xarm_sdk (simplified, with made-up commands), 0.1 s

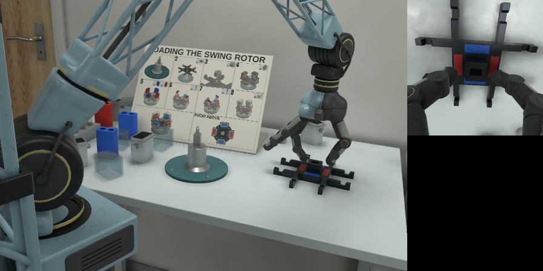R 725 -180 62, 0 0 -100, -31 95 0, 48, tips 0 -37 176, 30 124 158, 0 34 178, -30 124 158. Base. Camera -278 -663 514, 70 61 -36, 67 -74 3
arm.set_servo_cartesian([725.4, -179.6, 61.8, 180.0, 0.1, -162.1])
arm.set_gripper_position(268)
arm.move_thumb(0.0, -36.9, 175.8)
arm.move_index(30.3, 123.7, 158.0)
arm.move_middle(0.0, 34.4, 178.1)
arm.move_ring(-30.3, 123.7, 158.0)
base.move(0.0, 0.0, 0.0)

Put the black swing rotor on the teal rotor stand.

arm.set_servo_cartesian([725.5, -179.6, 50.7, 180.0, 0.1, -162.1])
arm.set_gripper_position(270)
arm.move_thumb(0.0, -36.3, 176.0)
arm.move_index(30.3, 125.1, 157.3)
arm.move_middle(0.0, 35.0, 177.9)
arm.move_ring(-30.3, 125.1, 157.3)
